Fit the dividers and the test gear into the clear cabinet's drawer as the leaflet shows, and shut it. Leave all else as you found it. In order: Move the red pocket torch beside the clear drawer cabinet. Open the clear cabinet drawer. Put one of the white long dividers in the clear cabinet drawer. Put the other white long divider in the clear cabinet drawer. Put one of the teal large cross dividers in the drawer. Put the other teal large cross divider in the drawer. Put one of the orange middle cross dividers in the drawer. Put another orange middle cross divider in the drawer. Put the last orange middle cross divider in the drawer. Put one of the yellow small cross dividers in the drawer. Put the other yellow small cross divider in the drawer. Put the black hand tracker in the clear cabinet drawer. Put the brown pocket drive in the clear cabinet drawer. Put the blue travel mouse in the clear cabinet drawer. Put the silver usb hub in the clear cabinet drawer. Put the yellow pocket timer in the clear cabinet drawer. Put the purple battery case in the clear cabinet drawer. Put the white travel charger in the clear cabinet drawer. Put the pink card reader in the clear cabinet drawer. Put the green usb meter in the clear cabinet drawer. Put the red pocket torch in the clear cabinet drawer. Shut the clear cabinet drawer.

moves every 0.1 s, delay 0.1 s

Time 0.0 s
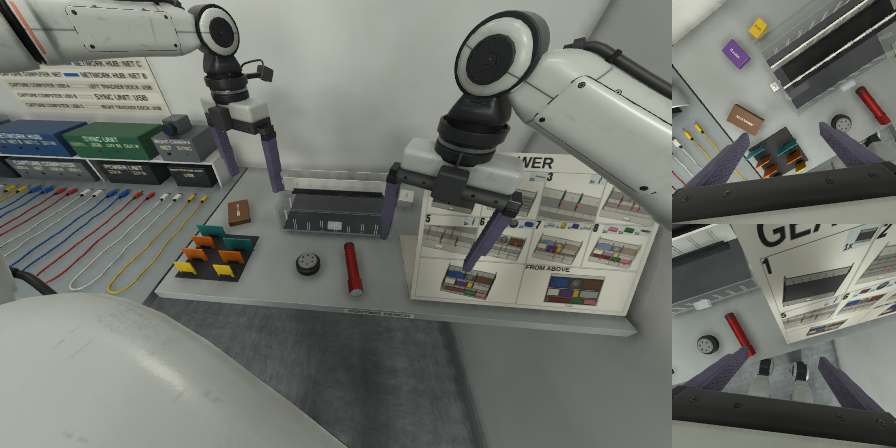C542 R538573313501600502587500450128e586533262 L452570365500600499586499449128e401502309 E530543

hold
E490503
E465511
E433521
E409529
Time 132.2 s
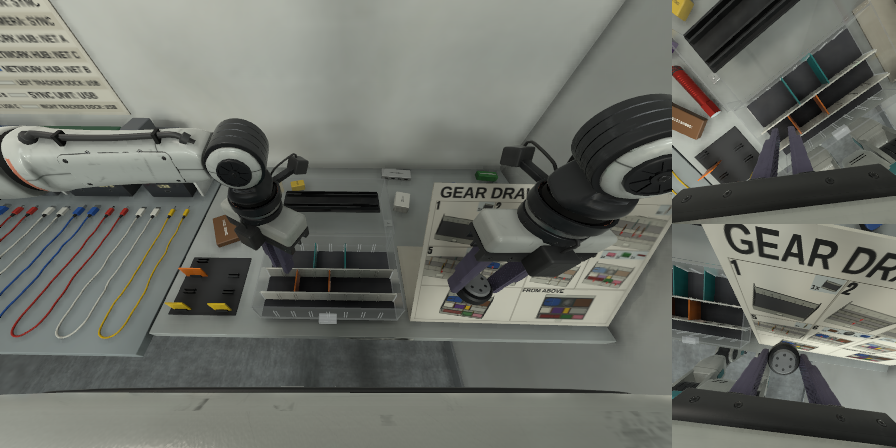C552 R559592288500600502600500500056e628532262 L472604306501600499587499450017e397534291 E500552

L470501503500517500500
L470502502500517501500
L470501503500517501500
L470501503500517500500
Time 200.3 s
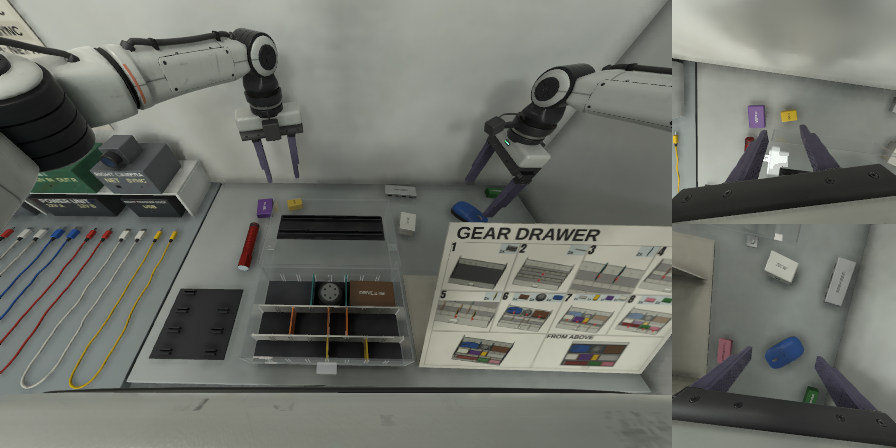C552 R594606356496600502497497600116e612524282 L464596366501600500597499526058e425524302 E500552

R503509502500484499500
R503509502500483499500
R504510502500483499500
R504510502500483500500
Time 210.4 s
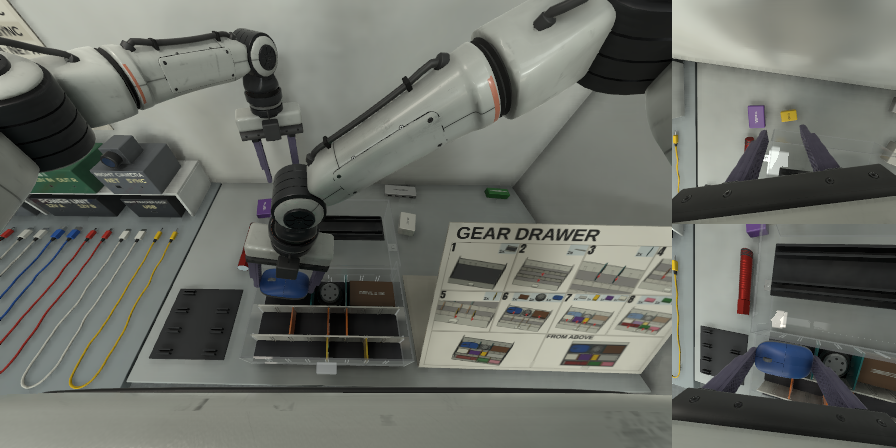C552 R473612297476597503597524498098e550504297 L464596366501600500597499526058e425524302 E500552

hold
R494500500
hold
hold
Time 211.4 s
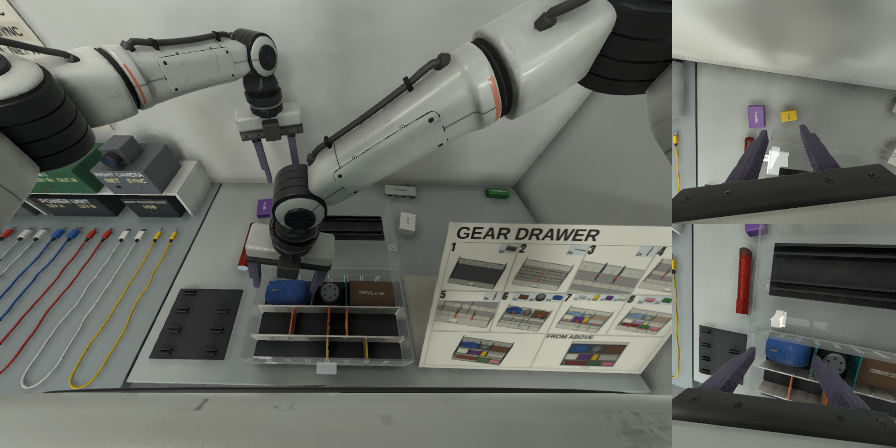C552 R473612297477597502597523498104e551504297 L464596366501600500597499526058e425524302 E500552

R501479500e506489495
R503479501500500500510
R507481506
R510482512
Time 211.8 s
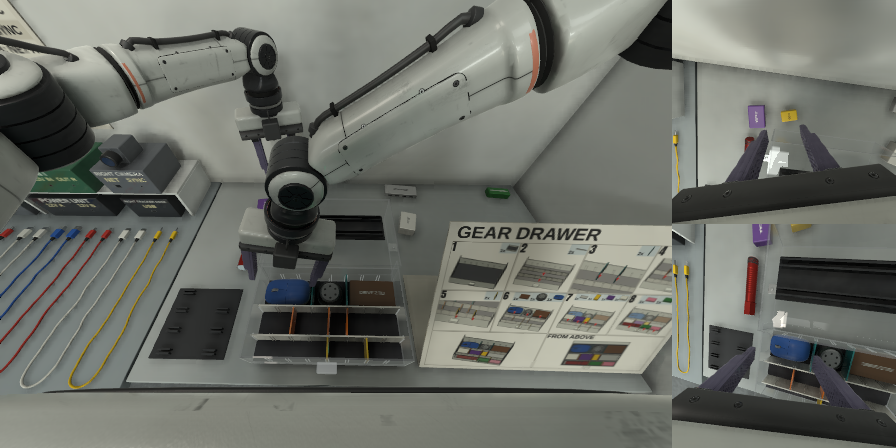C552 R474603298476597503597524498104e554499295 L464596366501600500597499526058e425524302 E500552

R514484516
R518486519
R523491524501500498500e519498499
R527495528501501496500
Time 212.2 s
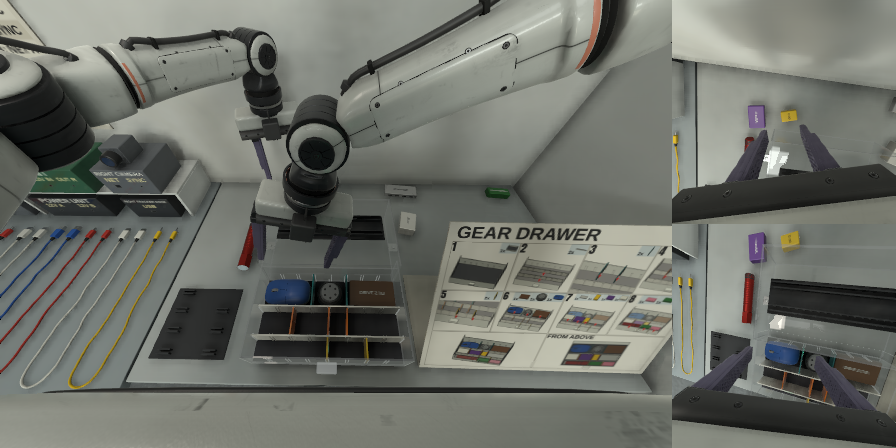C552 R481596306476597503597524498114e563499295 L464596366501600500597499526058e425524302 E500552

R530498531502502495500
R534501533502502496500
R535501533503502496500
R535501533503502496500e514501497
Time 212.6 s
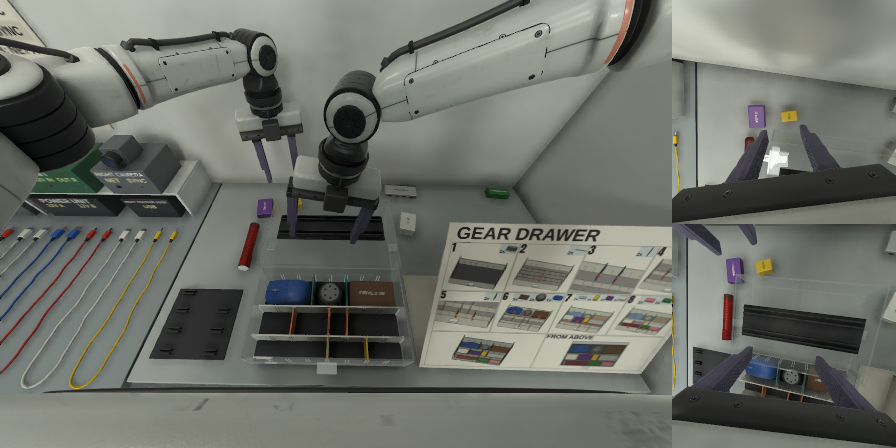C552 R495596319483598506598518496114e571500295 L464596366501600500597499526058e425524302 E500552

R534502533502502495500
R534501533502502495500
R534501533503502496500
R534501533503502496500
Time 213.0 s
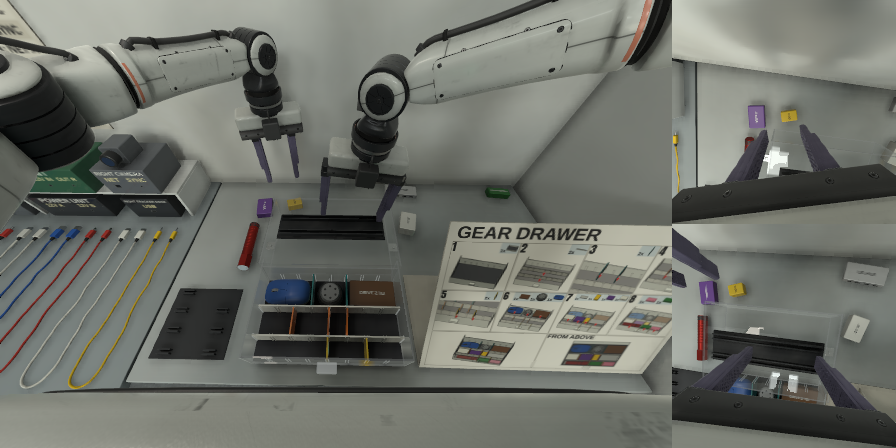C552 R511596334489599509599511494114e578501294 L464596366501600500597499526058e425524302 E500552

R534501534503502496500e506503500
R534501534503502496500
R534499534503502496500
R535500533503503495500
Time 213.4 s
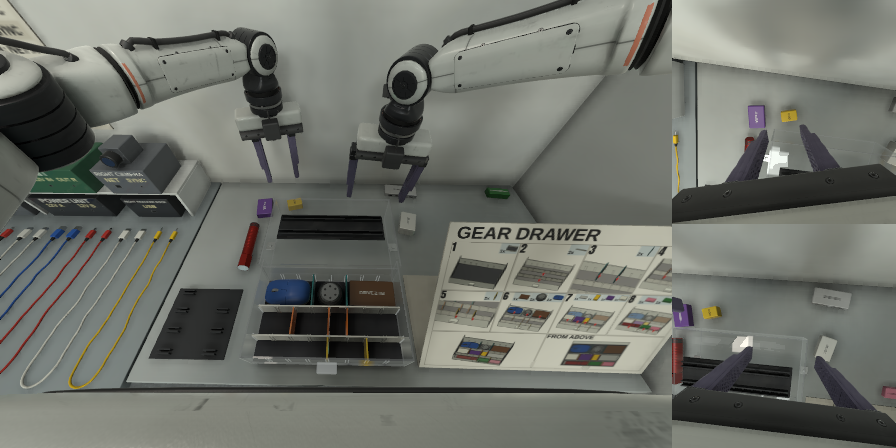C552 R526596349495599514599506492114e582504294 L464596366501600500597499526058e425524302 E500552

R532504532503502495500e504515505
R529509531502502496500
R526516529
R523522527501500499500
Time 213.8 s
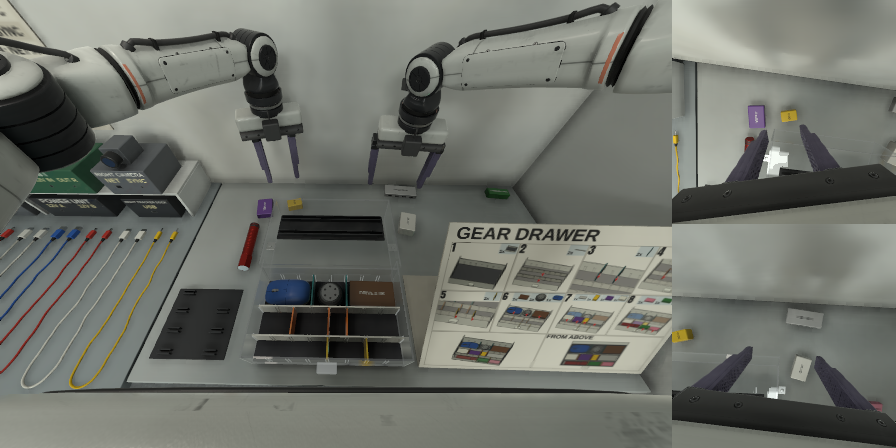C552 R540599363502599516599500488114e583510296 L464596366501600500597499526058e425524302 E500552

R519527526
R517529525
R516531524
R514529522
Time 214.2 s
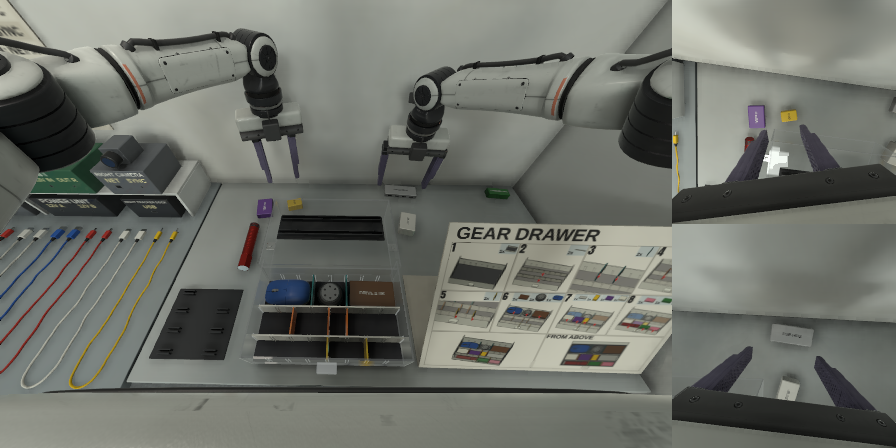C552 R549611374502599516599500489114e581522299 L464596366501600500597499526058e425524302 E500552

R508518514
R502506505
hold
hold
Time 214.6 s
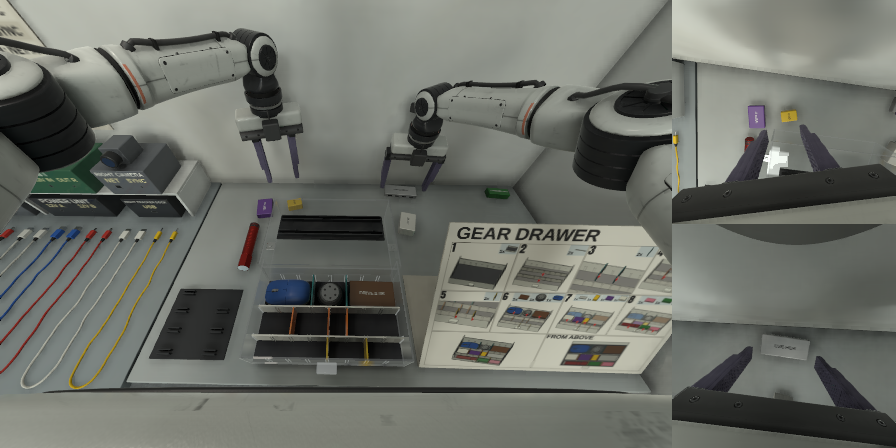C552 R552618379502599516599500489114e576530301 L464596366501600500597499526058e425524302 E500552

hold
R500512504
R501522506
R500523505
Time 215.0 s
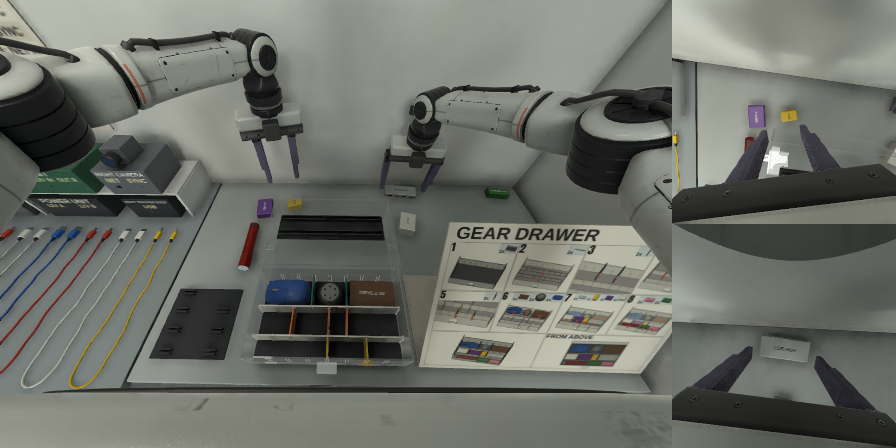C552 R552620380502599517599500489114e576532302 L464596366501600500597499526058e425524302 E500552

R499516503
R499509501
hold
hold
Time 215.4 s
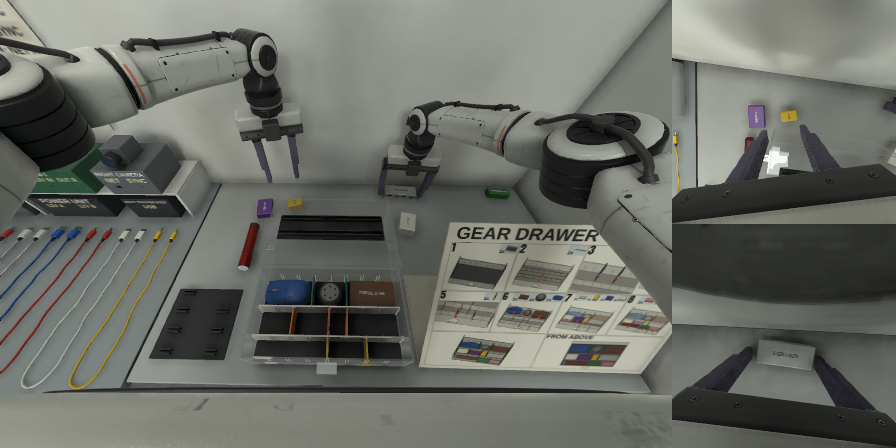C552 R552627381502599517599500489114e572538302 L464596366501600500597499526058e425524302 E500552

hold
R501499500500500500493
hold
R500500500
hold
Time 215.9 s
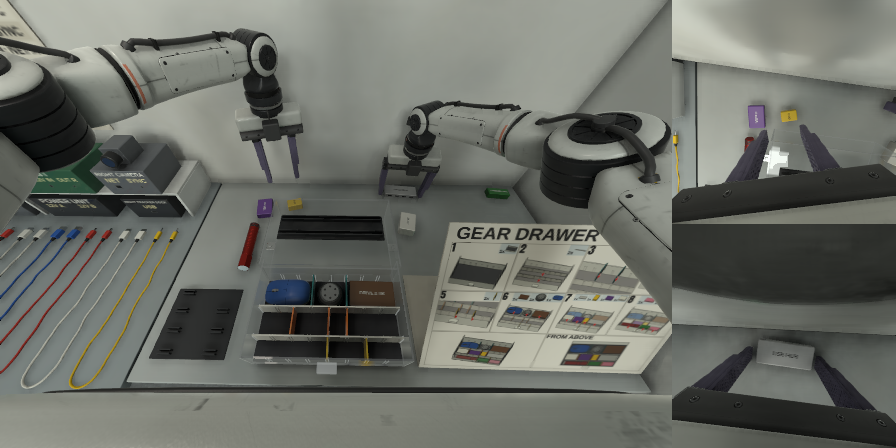C552 R552627381502599517599500489114e572538302 L464596366501600500597499526058e425524302 E500552

R500500500500500500493
R500500500500500500493
R500500500500500500493
R500500500500500500493
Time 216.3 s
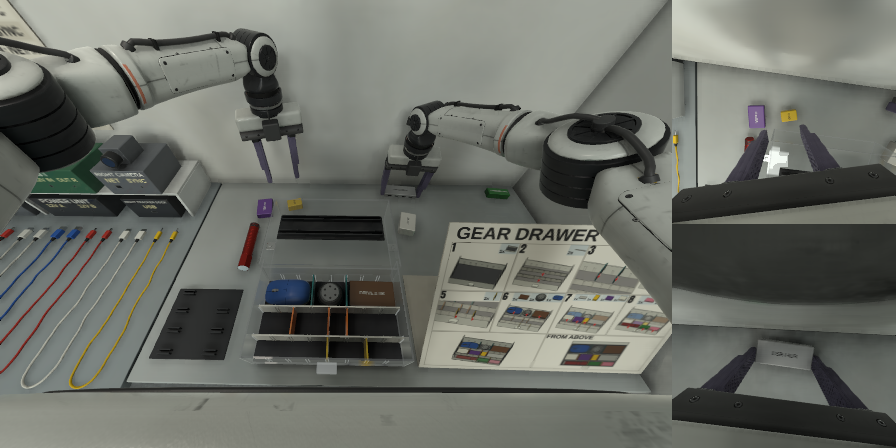C552 R552627381502599517599500489100e572538302 L464596366501600500597499526058e425524302 E500552

hold
R500500500500500500493
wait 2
R500490499e504488500 Le500500500
R499479496
R498472493
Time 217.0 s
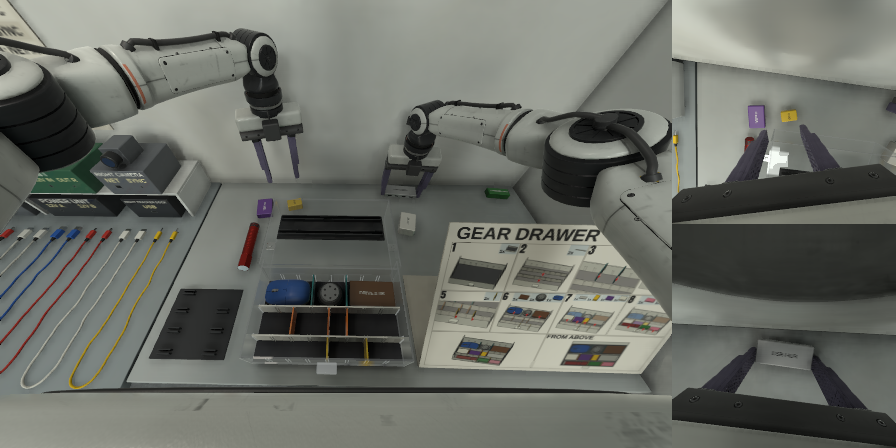C552 R552625381502599517599500489099e573536302 L464596366501600500597499526058e425524302 E500552

R498473490500500500500
R497474487
R495477484
R490479479498499499500
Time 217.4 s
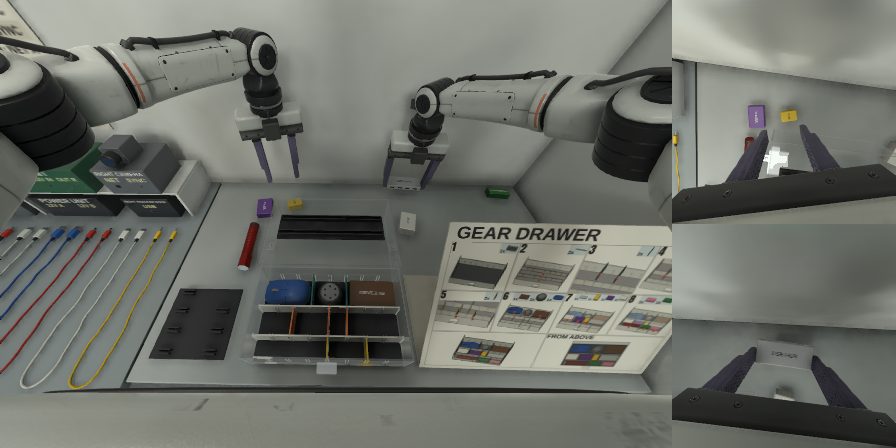C552 R551613377502598518599500489099e579525300 L464596366501600500597499526058e425524302 E500552

R486482474496499498500e501478496
R482483471496499497500
R480484469496498497500
R480485468496498497500
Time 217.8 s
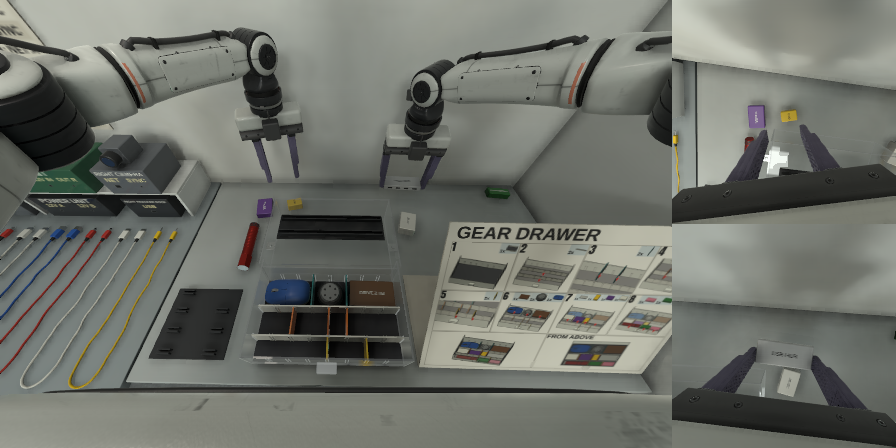C552 R545605366505599514599496490099e582515298 L464596366501600500597499526058e425524302 E500552

R481486467496498497500
R481487467496498497500
R481489466496498497500e493484497
R483492464496499497500
